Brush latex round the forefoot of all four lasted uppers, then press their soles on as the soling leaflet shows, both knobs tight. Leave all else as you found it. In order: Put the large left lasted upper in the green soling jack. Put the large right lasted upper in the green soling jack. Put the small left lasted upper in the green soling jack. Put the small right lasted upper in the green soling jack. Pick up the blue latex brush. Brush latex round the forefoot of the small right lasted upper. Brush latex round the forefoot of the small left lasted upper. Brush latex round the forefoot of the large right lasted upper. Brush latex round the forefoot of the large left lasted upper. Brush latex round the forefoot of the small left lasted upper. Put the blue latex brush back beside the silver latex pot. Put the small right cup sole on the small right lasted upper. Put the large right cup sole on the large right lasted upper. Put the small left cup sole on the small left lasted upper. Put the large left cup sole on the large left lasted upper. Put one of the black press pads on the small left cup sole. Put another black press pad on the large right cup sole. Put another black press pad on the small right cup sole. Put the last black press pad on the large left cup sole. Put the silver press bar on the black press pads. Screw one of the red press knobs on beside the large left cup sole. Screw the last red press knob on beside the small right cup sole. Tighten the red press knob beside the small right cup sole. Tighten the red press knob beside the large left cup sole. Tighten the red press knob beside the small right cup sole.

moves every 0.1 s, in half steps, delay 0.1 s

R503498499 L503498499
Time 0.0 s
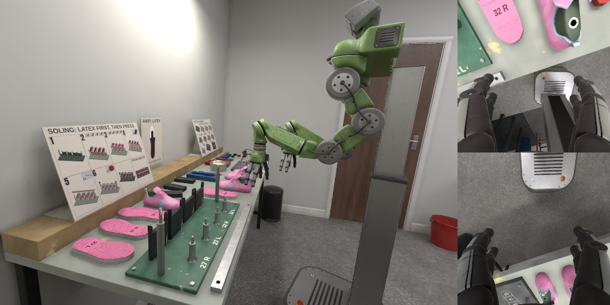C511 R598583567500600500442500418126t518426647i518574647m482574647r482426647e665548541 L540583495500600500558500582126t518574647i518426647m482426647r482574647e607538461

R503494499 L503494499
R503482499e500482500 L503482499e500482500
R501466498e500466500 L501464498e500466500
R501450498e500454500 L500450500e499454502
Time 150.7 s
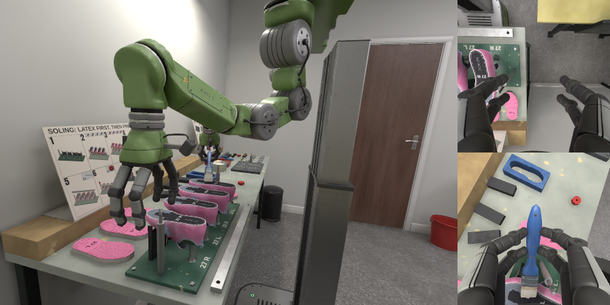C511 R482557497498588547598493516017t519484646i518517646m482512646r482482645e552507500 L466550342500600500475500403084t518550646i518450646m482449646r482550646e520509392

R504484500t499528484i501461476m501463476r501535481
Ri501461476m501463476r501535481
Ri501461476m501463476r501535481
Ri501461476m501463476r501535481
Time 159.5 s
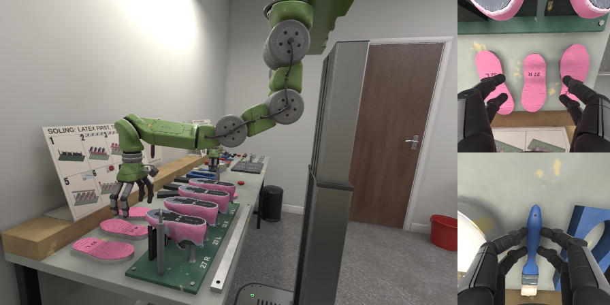C511 R481601593500600500483500401017t519484646i518517646m482512646r482482646e532514541 L427584410500600500472500404090t518553646i518447646m482447646r482554646e504517410

R500528500t499519492i500472487m500473486r500523491 L499582497t500493500m500506500r500494500
R500516500t500518493i500474488m500475488r500521492 L499586497t500499500i500506500m500506500r500494500
Rt500517493i500476489m500477488r500520492 L499572497t500501500i500506500m500506500r500494500
Rt500517493i500477490m500478489r500519493 L502554497t500500501i500506500m500506500r500495500
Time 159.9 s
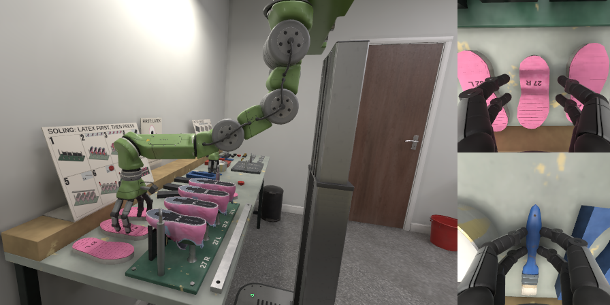C511 R480605594500600500483500401018t519483646i518517646m482512646r482481646e531514542 L427600410501600500472500404076t518547646i518455646m482455646r482546646e502521410

Rt500516493i500478490m500479490r500518493 L504532497t500498500i500506500m500506500r500495500
Ri500479491 Lt500497500i500506500m500505500r500495500
Rm500480490r500517493 Lt500496500i500505501m500505501r500495501
Rt500515494m500480491r500517494 Lt500495500i500505500m500505500r500495500
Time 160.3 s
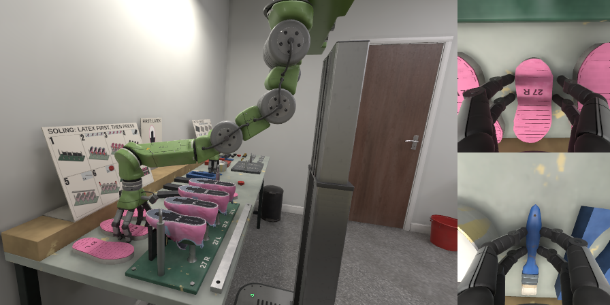C511 R481605593500600500483500401018t519483646i518517646m482512646r482481646e531515542 L427604410500600500472500404067t518544647i518462646m482461646r482540646e502522410

Lt500495500i500505500m500505500r500495500
Ri500480492m500481491 Lt500495500i500505500m500505500r500499500
Lt500495500i500500501m500500501r500501500
L503500499t500495500i500499500m500499500r500500499
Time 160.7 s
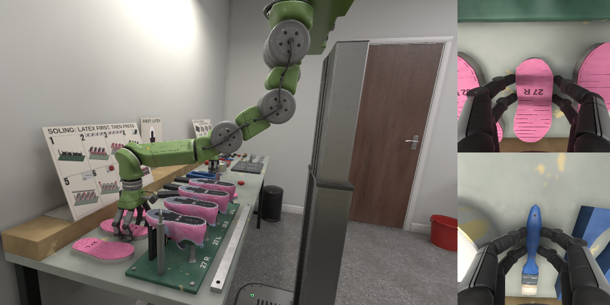C511 R481605593500600500483500401018t519483646i518517646m482512646r482481646e531515542 L427604410500600500472500404057t518538647i518464647m482464647r482540647e502522410

Lt500495500
Lt500497500i500506499m500507499r500494500
Lt500492498i500516497m500515497r500487498
Lt500487497i500524495m500523495r500479497
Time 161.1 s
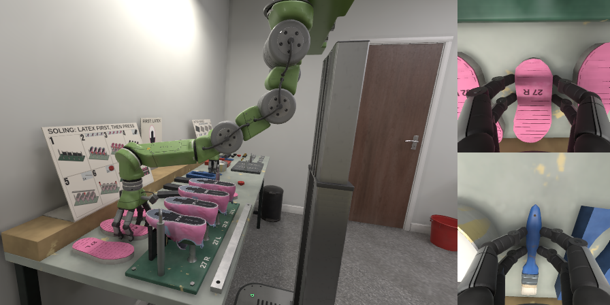C511 R481605593500600500483500401018t519483646i518517646m482512646r482481646e531515542 L427605410500600500472500404055t518536647i518465646m482465647r482538646e502522410

Lt500486497r500479496
L501498498i500521495
hold
hold
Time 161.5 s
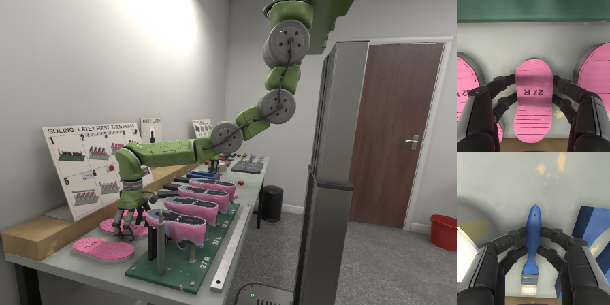C511 R481605593500600500483500401018t519483646i518517646m482512646r482481646e531515542 L427605410500600500472500404053t518535646i518466646m482466646r482538646e502522410

Rt500508497i500490496m500490496r500509497 L501466498
R503500499t500501500i500499500m500499500r500501500 L502428497
Rt500499500i500501500m500501500r500499500 L506394490
Rt500498500i500501500m500501500r500498500 L516378479
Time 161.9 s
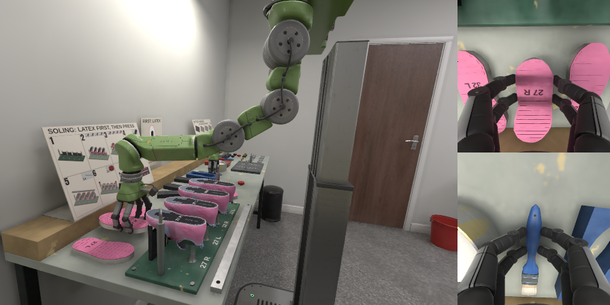C511 R480605593500600500483500401021t519482647i518519646m482514647r482480647e531515542 L427593409500600500472500404053t518535646i518466646m482466646r482538646e504520410

Rt500498500i500501500m500502500r500498500 L527372460
R503494499t500497500i500502500m500502500r500497500 L538380441501498498500
R503468499t500490500i500509500m500514500r500491500 L546392421
R500434496t500483499i500514500m500519500r500486500 L552404410501496498500
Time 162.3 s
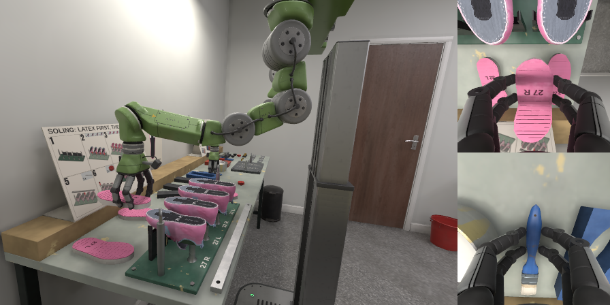C511 R481603593500600500483500401028t519478647i518522646m482518647r482476647e532514541 L434568398499600500473500404053t518535646i518466646m482466646r482538646e511514407

R500404484500502500500t500479499i500517500m500521500r500483500 L556420408
R501394462t500483500i500518500m500519500r500483500e520488463 L553432413
R501410425t500485500i500519500m500518500r500482500e528498445 L542450429499498497500e511486483
R500436388t500486500i500519500m500518500r500482500 L528464449
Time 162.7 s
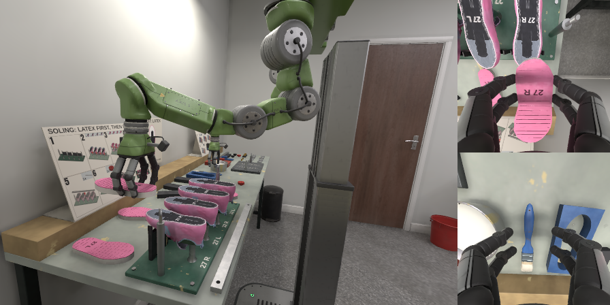C511 R481584586499600501482501402072t519455647i518543647m482542647r482456647e537512533 L444554382499600500474500403053t518535646i518466646m482466646r482538646e516509403

R500456369498502499500t500484500i500519500m500519500r500481500 L517484473
R495456369t500485500i500517499m500517499r500483499
R490456371497502498500i500510499r500491499
R483454374497502498500i500504500 L502498501
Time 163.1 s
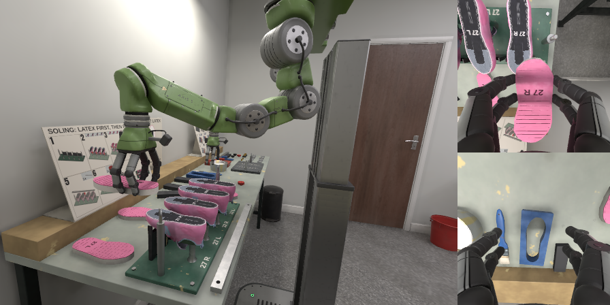C511 R479574560500600502481501402111t519437647i518564646m482563647r482435647e546512518 L446552378500600500475500403053t518535646i518466646m482466646r482538646e517508402

R468454377i500501500m500502500
R456456377498502499500
R451456374497504501500e480482478
R462458371e483490477
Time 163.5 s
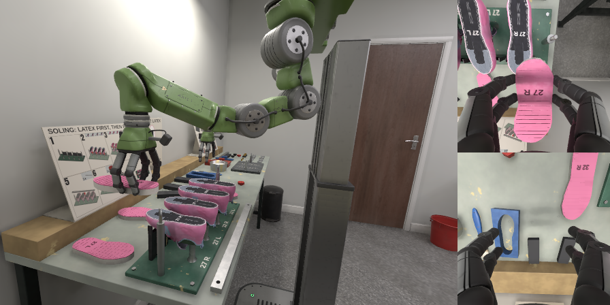C511 R471565534500600502478502402113t519435646i518565647m482565647r482435646e546508512 L446552378500600500475500403053t518535646i518466646m482466646r482538646e516508402

R498458373496502500500e508500473
R536462374e536506472
R552464382e543512476 Le498500499
R549466392498502499500e533510482 Le498496499
